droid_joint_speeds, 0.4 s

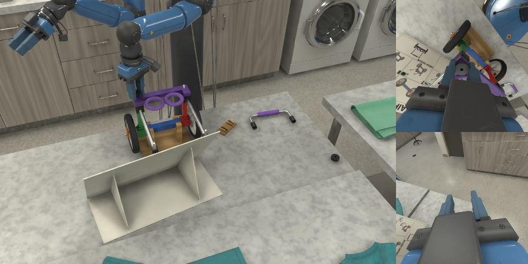R joints 48 -4 129 0 -60 0, 411 -580 415, 61 -67 -42, -74 -67 0, 40. L joints -47 42 56 0 -98 -86, 485 -215 262, 1 0 -100, -73 69 -1, 29. Torso joints 838. Base. Camera 1556 -111 1062, -73 7 -68, 10 100 0

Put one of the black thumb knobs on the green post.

[0.00, 0.00, 0.00, 0.00, 0.00, 0.00, 0.57, 0.01, -0.01, 0.03, 0.02, 0.00, -1.59, 0.81, 0.000, 0.000, 0.000, 0.000]
